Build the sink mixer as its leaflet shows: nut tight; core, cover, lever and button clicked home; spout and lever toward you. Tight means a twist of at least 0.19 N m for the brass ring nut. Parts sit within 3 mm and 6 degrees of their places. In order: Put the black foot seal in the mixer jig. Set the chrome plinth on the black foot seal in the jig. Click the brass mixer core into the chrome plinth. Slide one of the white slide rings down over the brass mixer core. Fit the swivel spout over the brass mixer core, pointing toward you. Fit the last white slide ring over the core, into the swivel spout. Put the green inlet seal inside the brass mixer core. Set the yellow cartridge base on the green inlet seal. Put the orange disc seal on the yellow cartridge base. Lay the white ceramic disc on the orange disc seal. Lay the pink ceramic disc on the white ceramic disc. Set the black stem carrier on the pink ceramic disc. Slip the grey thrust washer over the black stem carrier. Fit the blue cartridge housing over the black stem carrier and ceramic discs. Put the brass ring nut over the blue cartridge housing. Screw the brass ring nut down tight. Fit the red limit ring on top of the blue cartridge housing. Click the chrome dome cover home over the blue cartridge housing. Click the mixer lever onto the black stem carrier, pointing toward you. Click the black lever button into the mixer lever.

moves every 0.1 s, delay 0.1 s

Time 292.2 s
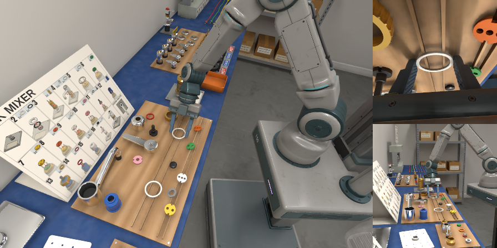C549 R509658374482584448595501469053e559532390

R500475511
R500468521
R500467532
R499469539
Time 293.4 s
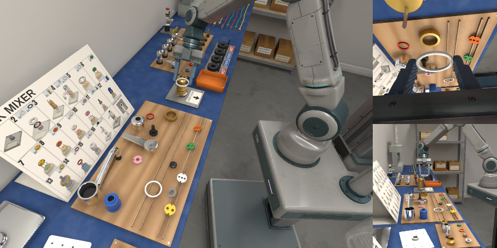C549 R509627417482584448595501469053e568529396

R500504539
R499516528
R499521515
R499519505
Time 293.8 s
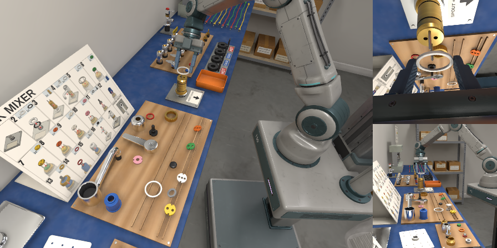C549 R510628434482584448595501469053e566536406

R500514500
R500509499
hold
hold
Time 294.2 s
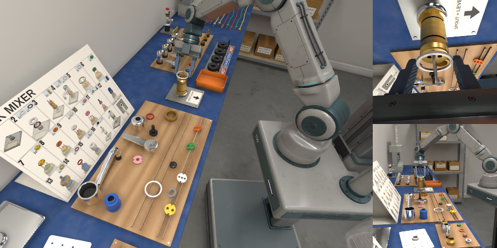C549 R509635436482584448595501469053e564539408

hold
R500500500
R500501500
R500502500
R500504500
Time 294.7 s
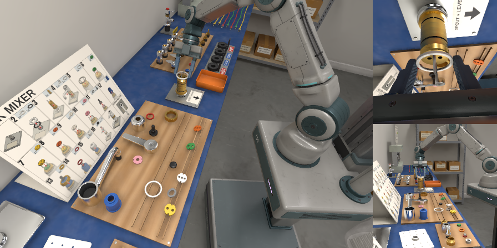C549 R509635436482584448595501469053e564539408

R500507500
R500510500
R500514500
R500519500
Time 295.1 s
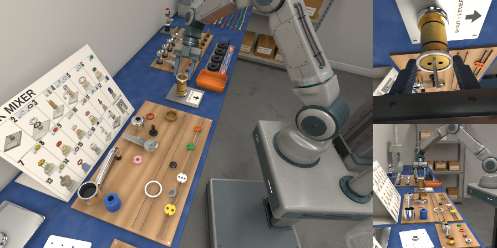C549 R509638436482584448595501469053e563540409

R500522500
R500523500
R500522500
R500520500
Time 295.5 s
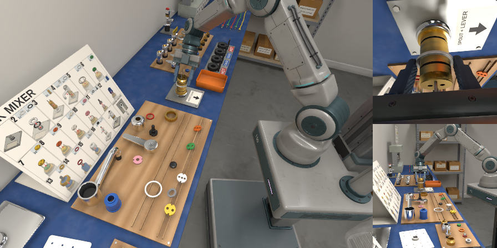C549 R509647435482584448595501469053e561544412

R500515500
R499510500
R500507500
R500505500
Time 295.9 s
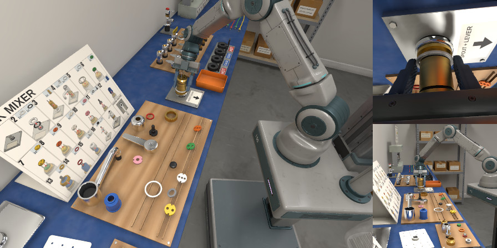C549 R509654436482584448595501469053e559548414

hold
hold
hold
R500500500500500500515
R500500500500500500510
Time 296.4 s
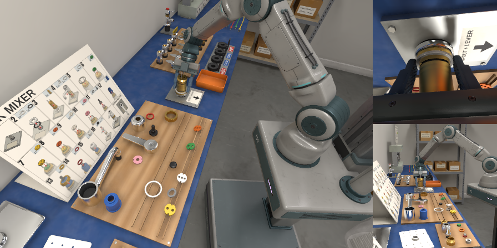C549 R509655436482584448595501469053e559548414

hold
R500500500
R500495500
R500486500
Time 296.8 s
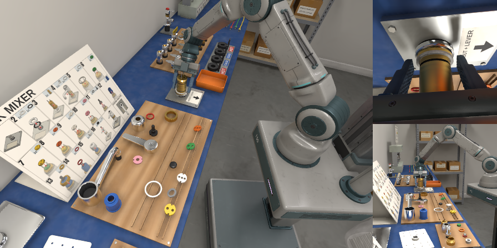C549 R509655436482584448595501469063e559548414

R500474500
R500462500
R498455496
R494455487501499500500e512477482
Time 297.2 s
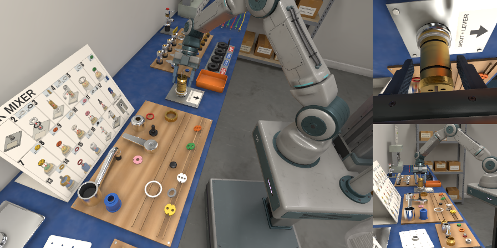C549 R509645436482584448595501469063e561543411

R488464474503499499506
R482476462504499499500
R479486454505498498500
R478491453506498498500
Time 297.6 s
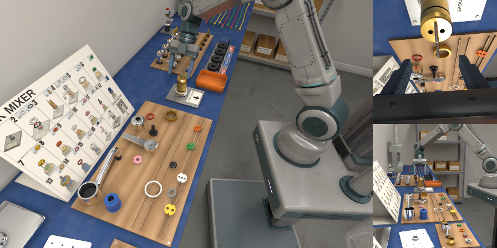C549 R504629426483586452595502470069e564534401

R477493453506498499500
R478495453505498499500
R478496453505498498500
R478497453506498498500
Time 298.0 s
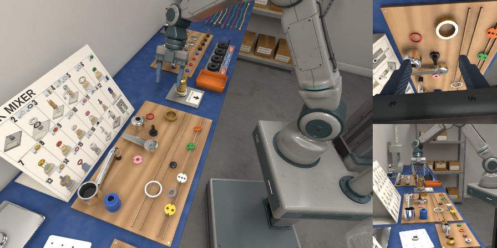C549 R494626406487590459596502473069e562529388

R478498452506498499500
R479499452506498499500
R478499452506498499500
R477499452506498499500
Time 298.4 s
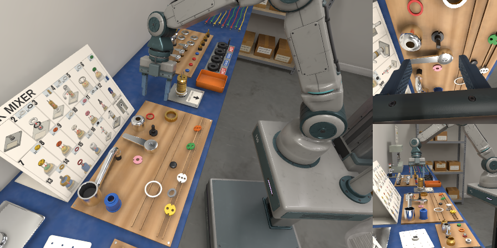C549 R484625385490594466597501476069e558527377

R477500452506498499500
R477501453506498499500
R477502453505498499500
R478502453505498499500
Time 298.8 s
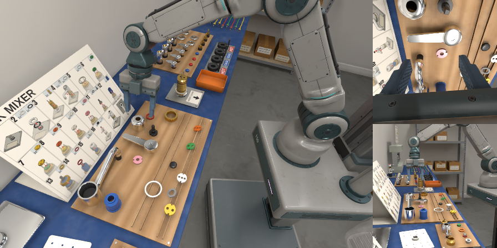C549 R474625365493597475598501479069e553530366

R478503453506498499500
R477503452506499500500
R477505452506499500500
R477505454506498499500
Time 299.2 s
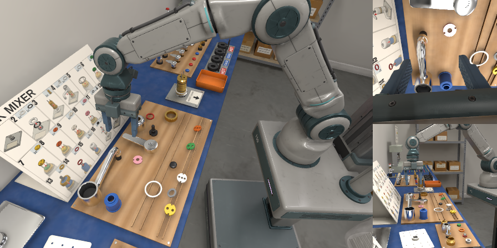C549 R464627345495598483598501481069e545536354

R477507454506498499500
R477509453506498500500
R479511455505498500500
R481514458505498500500
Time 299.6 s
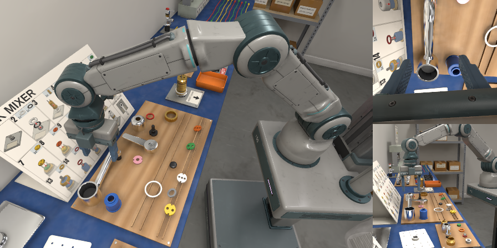C549 R453630325497600492599501484069e536548341

R485516468504499500500
R490516480502499500500
R495513492
R498510498
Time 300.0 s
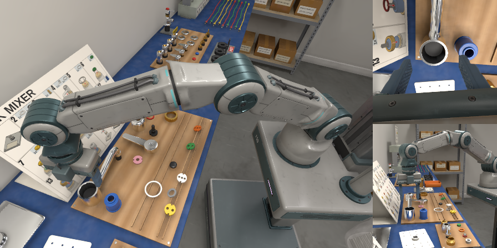C549 R447636311498600498599501486069e529563332

R499506499
R500503500
hold
hold
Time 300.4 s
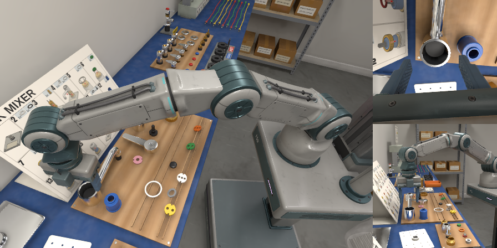C549 R446639310498600498599502487069e528565332

hold
R500506501
R500513501
R500520501
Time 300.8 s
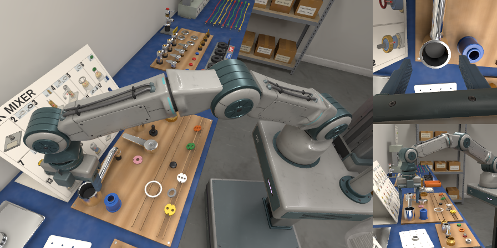C549 R446641311498600498599502487069e528565332

R501523500
R501521500
R500515500
R500512500
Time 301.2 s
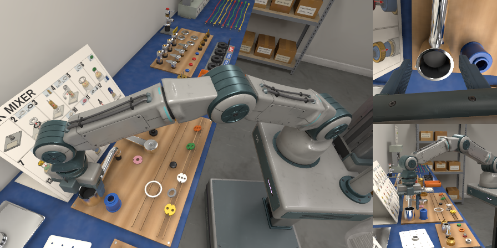C549 R446650311498600498599502487069e527568331

R500509500
R500506500
R500504500
hold
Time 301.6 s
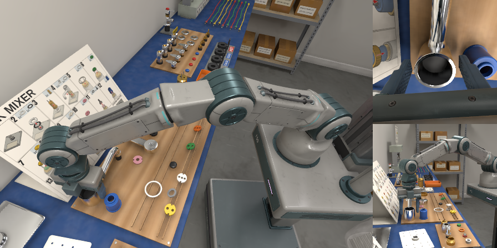C549 R446653311498600498599502487069e526570331

hold
R500500500501500500477
hold
hold
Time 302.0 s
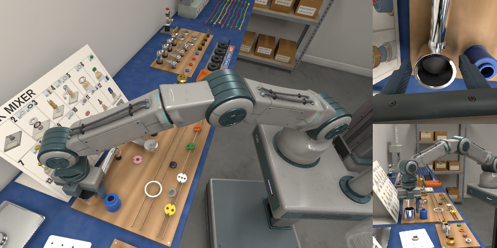C549 R446654311498600498599502487055e526570331

hold
R500498501
R500491501500500500492
R501481501
R504468507500502500500
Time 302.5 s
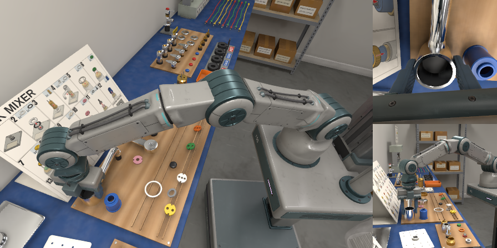C549 R446653311498600498599501487053e526570331

R508461515500504500500
R514462530500509500500
R520470540500514500500e519458520
R522477546500517499500
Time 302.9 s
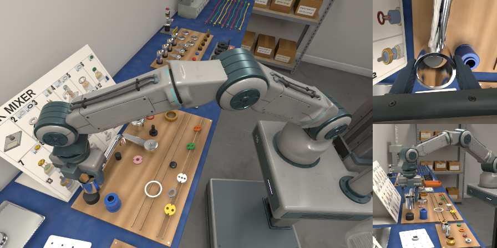C549 R449639317498600498598502480053e531558334

R522480548501518499500
R522482548501518500500
R524483549500517500500
R524485550500517499500
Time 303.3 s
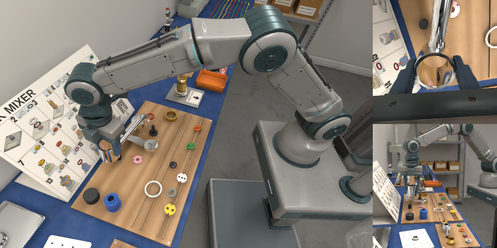C549 R460629339497600499588502452053e543539345

R523487550500518499500
R523488549501518500500
R523487549501518500500
R523488550500518499500
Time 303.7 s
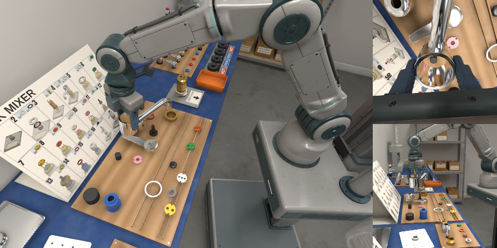C549 R470624360497600499572502430053e551531351

R523490550500518499500
R523491550500518500500
R524490550501518500500
R525491550501518499500
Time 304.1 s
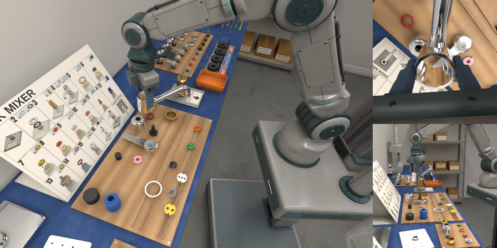C549 R479620378497600500553501415053e556527356

R525492550500518499500
R524493550500518500500
R525494550500518500500
R525495550500518499500
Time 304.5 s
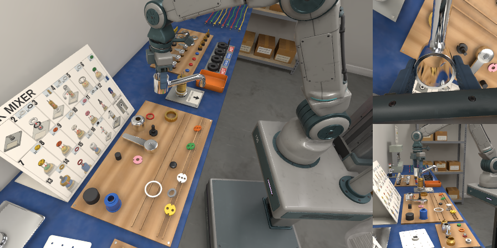C549 R489617400497600501528501404053e560524362

R524496550501518499500
R524498551501518500500
R523502550500517500500
R520511544500514500500
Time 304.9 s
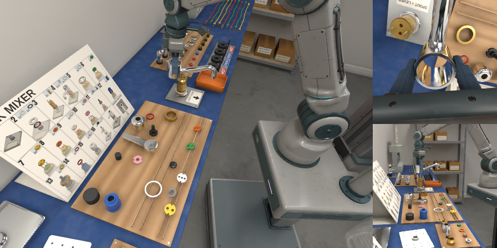C549 R500616421498600502501502400053e561524369

R516521534500510499500e493508519
R510524518e493507514
R504522506
R500516500501500500500
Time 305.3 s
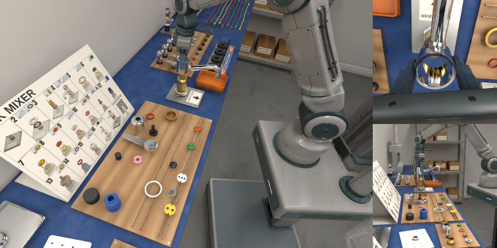C549 R507624436498600502486501401053e558528377

R500510499
R500504500500500500500
hold
hold
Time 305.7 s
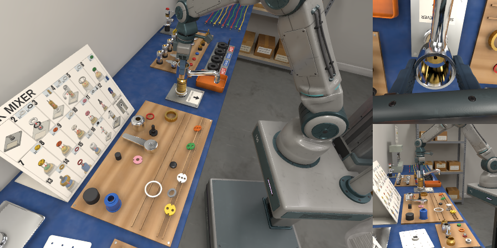C549 R507629436498600502486502401053e557529377

hold
R501500499499499499500
R501503499499498498500
R501505499499499498500
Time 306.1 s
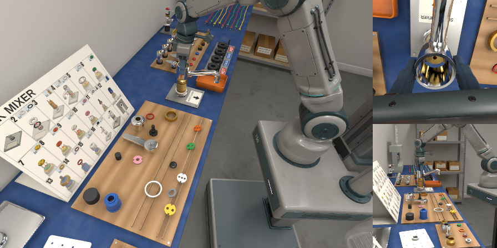C549 R507629436499600501487501401053e557529377

R501507499
R501510500500500499500
R501514500
R500519500
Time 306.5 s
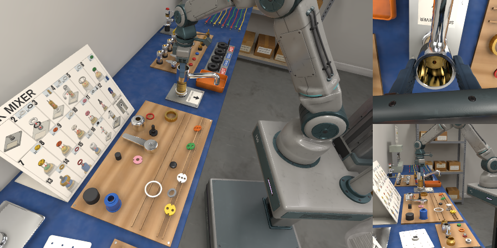C549 R507633436501600501488501401053e555530378

R500523500
R500525500
R500523500
R501517500
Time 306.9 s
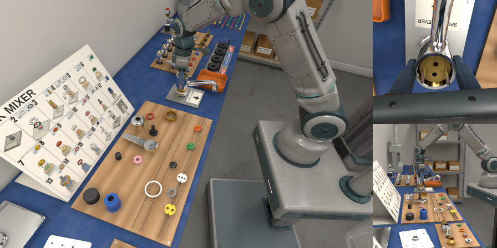C549 R507643436501600501488501401053e551534380

R501511500
R501507500
R500505500
hold
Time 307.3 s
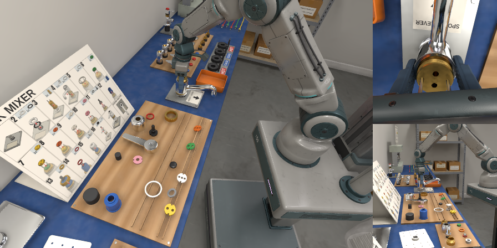C549 R507648436500600501488501401053e549536381

hold
R500499500
hold
hold
hold
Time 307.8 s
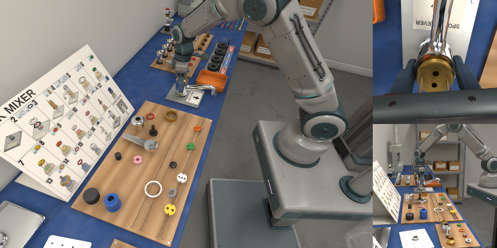C549 R507648436501600501488501401053e549536381

R500500500500500500514
R500500500500500500510
hold
hold
